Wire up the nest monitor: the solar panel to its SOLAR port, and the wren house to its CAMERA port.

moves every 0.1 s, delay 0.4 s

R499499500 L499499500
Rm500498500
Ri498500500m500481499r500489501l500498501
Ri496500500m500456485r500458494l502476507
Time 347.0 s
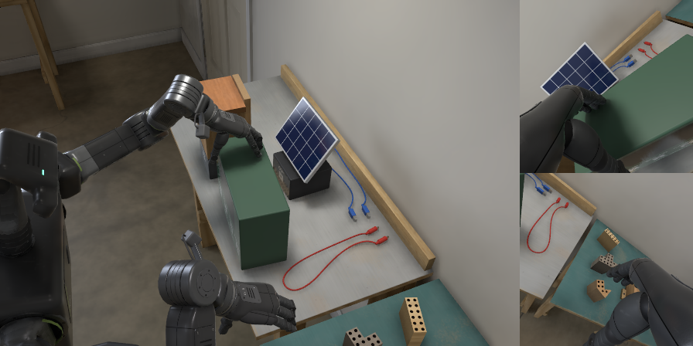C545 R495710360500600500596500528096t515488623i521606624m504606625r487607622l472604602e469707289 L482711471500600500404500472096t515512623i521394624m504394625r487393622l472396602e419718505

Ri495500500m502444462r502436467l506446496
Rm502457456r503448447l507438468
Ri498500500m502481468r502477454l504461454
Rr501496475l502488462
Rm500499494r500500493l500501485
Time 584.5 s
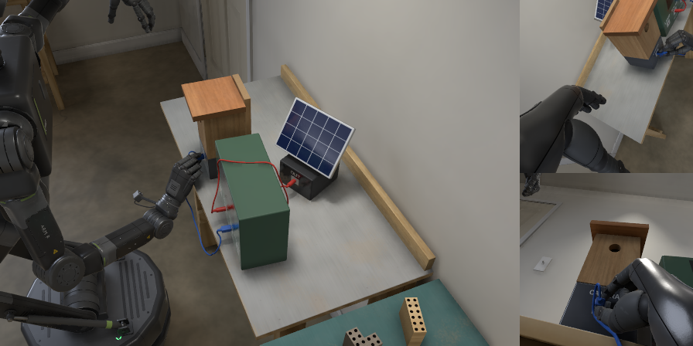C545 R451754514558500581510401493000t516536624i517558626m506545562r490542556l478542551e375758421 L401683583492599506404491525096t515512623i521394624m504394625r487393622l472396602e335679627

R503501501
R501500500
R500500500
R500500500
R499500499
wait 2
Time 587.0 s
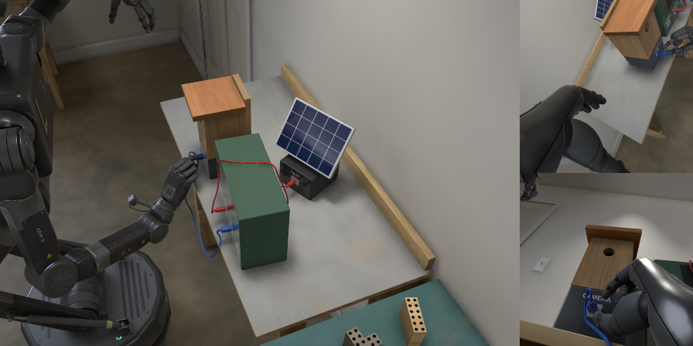C545 R447753507559501581511401493012t515528625i515565625m506544574r490540566l479539560e370756414 L402683583492599506404491525096t515512623i521394624m504394625r487393622l472396602e335678627

hold
hold
hold
R493495492t501497500i500503500
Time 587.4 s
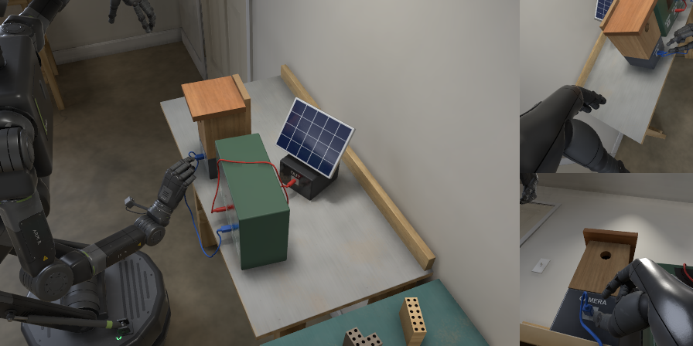C545 R447753506559501581511401493011t515528625i515565625m506544574r490540566l479539560e369756413 L402683583492599506404491525096t515512623i521394624m504394625r487393622l472396602e335678627

R484490485t501498500i500502500
R478487481t500493500i500507500
R477486482t500499500i500501500
R479486484t500494500i500506500
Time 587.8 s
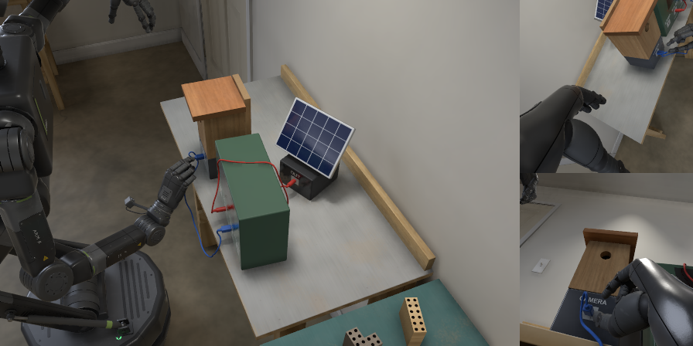C545 R446752506559500581511401493012t515528625i515566625m506544574r490540566l479539560e368756412 L402683583492599506404491525096t515512623i521394624m504394625r487393622l472396602e335679627

R482488487t500499500i500501500
R489491491t500493500i500507500
R494494495t500490500i500510500
Rt500485500i500515500
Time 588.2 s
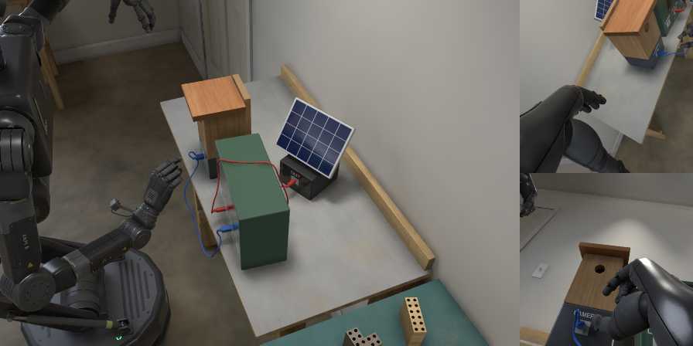C545 R436746498559501581511401493018t515524625i515570625m506544574r490540566l479539560e360753404 L402683583492599506404491525096t515512623i521394624m504394625r487393622l472396602e335678627

Rt500482500i500517500
Rt500481500i500518500
Rt500482498i500514499
Rt500487498i500513498
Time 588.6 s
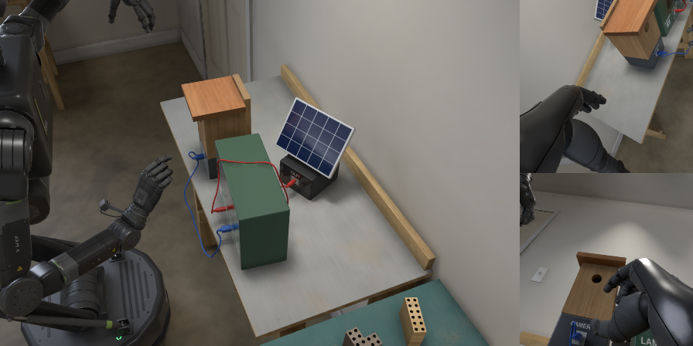C545 R432744496559501581511401493038t515511625i515584626m506544574r490540566l479539560e356751401 L402683583492599506404491525096t515512623i521394624m504394625r487393622l472396602e335678627

hold
hold
hold
hold
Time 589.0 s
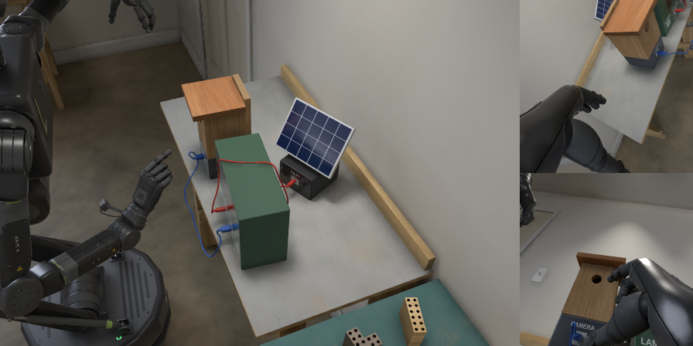C545 R432744496559501581511401493066t515491624i515601625m506544574r490540566l479539560e357751401 L402683583492599506404491525096t515512623i521394624m504394625r487393622l472396602e335678627

hold
hold
hold
hold
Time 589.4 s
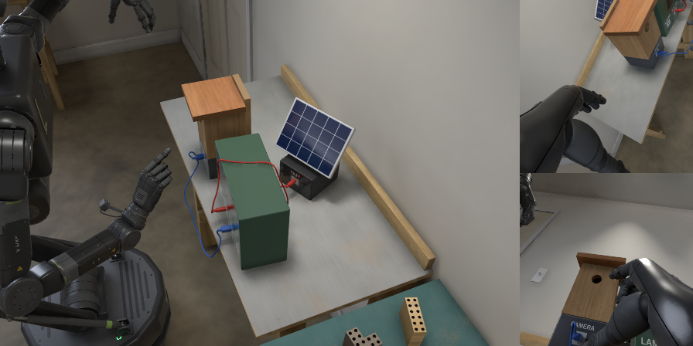C545 R432744496559501581511401493072t515488623i515605624m506544574r490540566l479539560e357751401 L402683583492599506404491525096t515512623i521394624m504394625r487393622l472396602e335678627

hold
hold
hold
hold
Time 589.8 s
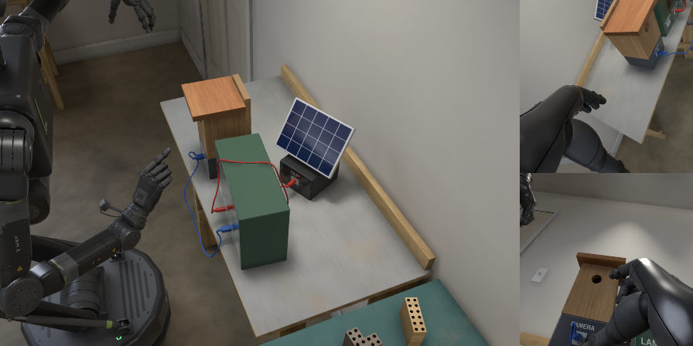C545 R432744496559501581511401493072t515488623i515605624m506544574r490540566l479539560e357751401 L402683583492599506404491525096t515512623i521394624m504394625r487393622l472396602e335678627

done
